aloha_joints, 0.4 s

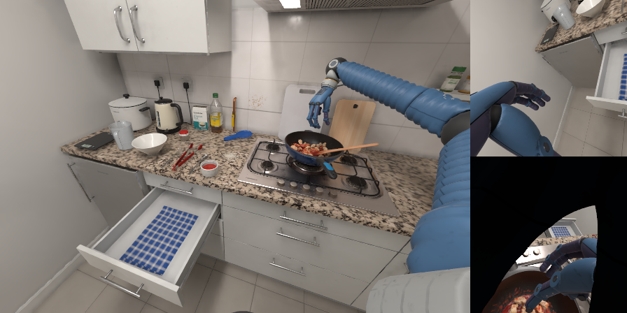R joints 112 76 -100 73 125 -111 -76, 579 -729 1161, -25 -10 -96, 4 99 -12, 47, tips 15 11 144, 24 72 142, 6 72 142, -9 31 71. L joints 105 82 -91 137 66 -81 66, 519 386 1105, 0 0 -100, -99 -16 0, 116, tips 15 27 139, 23 -111 142, 6 -111 142, -10 -112 137. Torso joints 393. Camera 83 -41 1462, 75 -38 -54, -45 -89 1
[1.827, 1.439, -1.595, 2.399, 1.158, -1.406, 1.144, 1.00, 0.015, 0.027, 0.139, 0.023, -0.111, 0.142, 0.006, -0.111, 0.142, -0.010, -0.112, 0.137, 1.956, 1.320, -1.753, 1.269, 2.175, -1.935, -1.327, 0.40, 0.015, 0.011, 0.144, 0.024, 0.072, 0.142, 0.006, 0.072, 0.142, -0.009, 0.031, 0.071, 0.393]

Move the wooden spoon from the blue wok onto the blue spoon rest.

[1.813, 1.527, -1.588, 2.412, 1.160, -1.379, 1.082, 1.00, 0.015, 0.027, 0.139, 0.023, -0.111, 0.142, 0.006, -0.111, 0.142, -0.010, -0.112, 0.137, 2.111, 1.248, -2.058, 1.178, 2.170, -2.014, -1.649, 0.40, 0.015, 0.010, 0.144, 0.023, 0.072, 0.142, 0.006, 0.072, 0.142, -0.009, 0.031, 0.071, 0.393]
